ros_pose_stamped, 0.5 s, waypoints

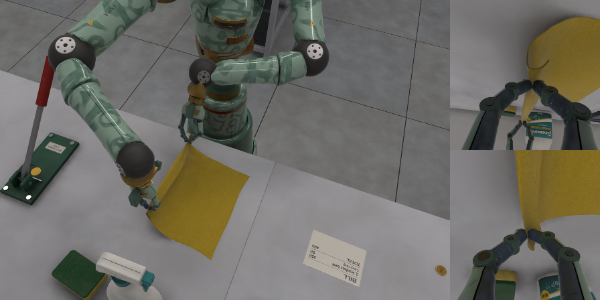R 395 -355 85, 1 0 -100, 71 71 1, 0, tips 0 -3 97, 0 7 97. L 251 -212 83, 30 -39 -87, 71 70 -7, 0, tips 0 12 96, 0 1 96. Camera 804 -387 825, -53 27 -81, 40 91 4
right_pose: {position: {x: 0.3954, y: -0.3553, z: 0.0848}, orientation: {x: 0.383, y: 0.924, z: 0.002, w: 0.003}}
right_gripper: {position: 0.0000}
right_thumb: {thumb_x: 0.0000, thumb_y: -0.0031, thumb_z: 0.0971}
right_index: {index_x: 0.0000, index_y: 0.0068, index_z: 0.0973}
left_pose: {position: {x: 0.2509, y: -0.2123, z: 0.0826}, orientation: {x: 0.366, y: 0.895, z: -0.128, w: 0.222}}
left_gripper: {position: 0.0000}
left_thumb: {thumb_x: 0.0000, thumb_y: 0.0116, thumb_z: 0.0962}
left_index: {index_x: 0.0000, index_y: 0.0011, index_z: 0.0963}

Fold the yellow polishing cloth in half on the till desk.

right_pose: {position: {x: 0.4390, y: -0.3310, z: 0.0748}, orientation: {x: 0.376, y: 0.926, z: 0.002, w: -0.001}}
right_gripper: {position: 0.0002}
right_thumb: {thumb_x: 0.0000, thumb_y: 0.0189, thumb_z: 0.0812}
right_index: {index_x: 0.0000, index_y: -0.0245, index_z: 0.0736}
left_pose: {position: {x: 0.2945, y: -0.1879, z: 0.0726}, orientation: {x: 0.389, y: 0.907, z: -0.071, w: 0.144}}
left_thumb: {thumb_x: 0.0000, thumb_y: 0.0026, thumb_z: 0.0928}
left_index: {index_x: 0.0000, index_y: 0.0135, index_z: 0.0889}
